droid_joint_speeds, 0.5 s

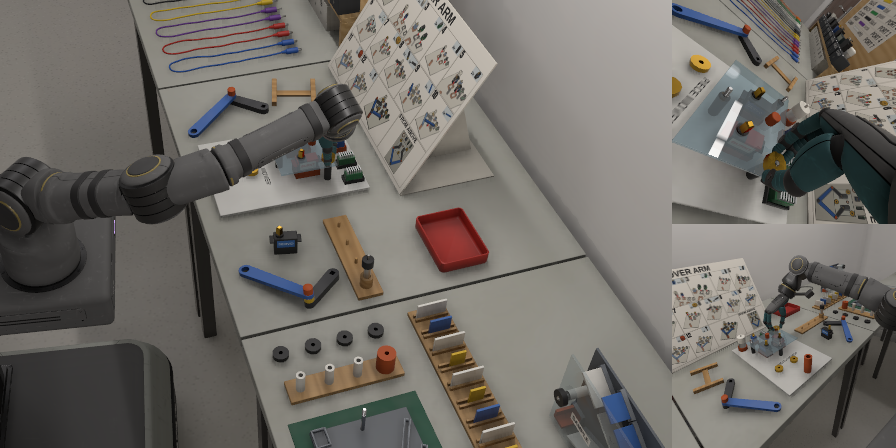R joints 35 69 89 54 -40 82 -59, 581 69 65, 0 0 -100, 18 98 0, 18, tips 13 22 104, 18 53 105, 3 52 105. Torso joints 344. Camera 353 -1159 1134, 14 69 -71, 99 -16 4

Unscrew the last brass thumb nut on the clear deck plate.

[0.00, 0.00, 0.00, 0.00, 0.00, 0.00, 0.00, 0.57, -0.001, -0.036, 0.004, 0.001, 0.034, 0.004, 0.001, 0.037, 0.002, 0.000]
